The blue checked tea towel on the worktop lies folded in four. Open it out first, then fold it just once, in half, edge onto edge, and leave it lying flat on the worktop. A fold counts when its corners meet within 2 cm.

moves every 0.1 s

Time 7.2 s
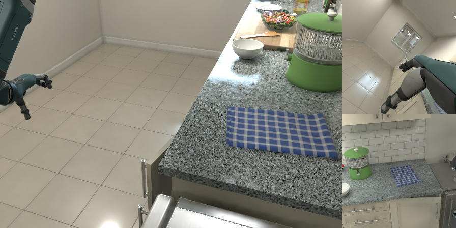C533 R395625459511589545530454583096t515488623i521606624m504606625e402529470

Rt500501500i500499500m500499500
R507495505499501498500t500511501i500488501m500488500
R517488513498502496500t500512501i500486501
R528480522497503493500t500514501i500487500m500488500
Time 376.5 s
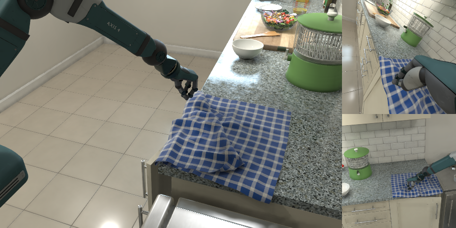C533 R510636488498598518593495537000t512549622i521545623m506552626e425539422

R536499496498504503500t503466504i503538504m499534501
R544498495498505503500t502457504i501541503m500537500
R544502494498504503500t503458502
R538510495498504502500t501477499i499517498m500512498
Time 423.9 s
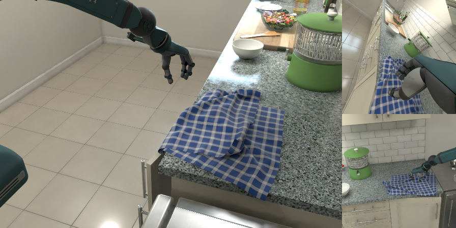C533 R501613475508600500580494559037t515521624i521573625m504573625e409526411

R463501478503504503500
R471502482502503502500
R484502489501502502500
hold
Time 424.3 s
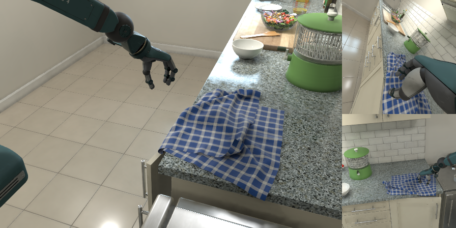C533 R489614468505600503583494555037t515521624i521573625m504573625e399522404

R500501500
hold
hold
hold
R508507493500502501500t500503500i500498500
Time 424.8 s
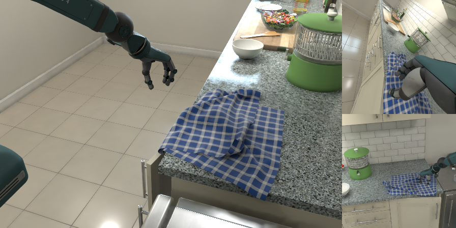C533 R488614468504600503584495555037t515521624i521573625m504573625e399522404

R517515486500505501500t500511498i500493498m500497499
R524522479500508502500t500505500i500497500m500499500
R526526475501509502500t501511498i500493499m500496499
R528529472501510502500t500499500i500501500m500500501
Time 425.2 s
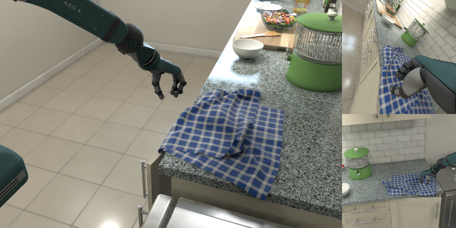C533 R497622461502600503589497546025t516529623i521568625m504571625e406524406

R530530472501510502500t500495501i500502501m500499501
R530530472500509502500i500504501
R527529473500508501500
R521530478500506501500
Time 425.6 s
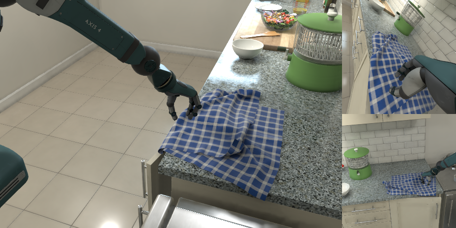C533 R508634450499600504594499534030t515525624i521570625m504570626e418529407

R514530486500504500500
R507529493500502500500
R502524496
R500513498
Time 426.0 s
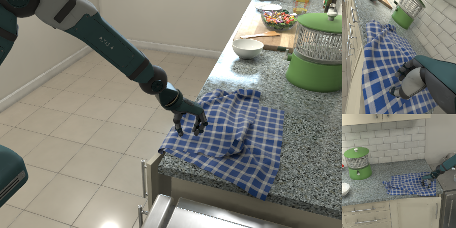C533 R512646447499600504595500531031t515524624i521570625m504570626e425534408

R500505499
hold
hold
R499502500
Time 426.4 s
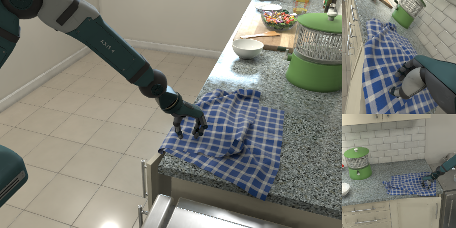C533 R512647447499600504595500531031t515524624i521570625m504570626e426535409

R499505500
R499507500
R500507500
R500505500
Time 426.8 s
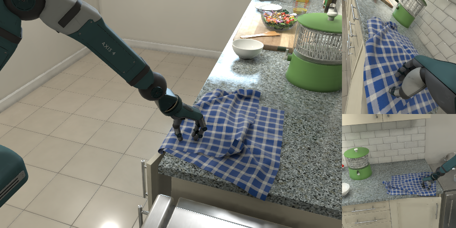C533 R512649447499600504595500531030t515524624i521570625m504570625e427536409

hold
Rm500501500
hold
Rt499500500
hold
R500502499t499499500
R498502494
R496502488499500500500
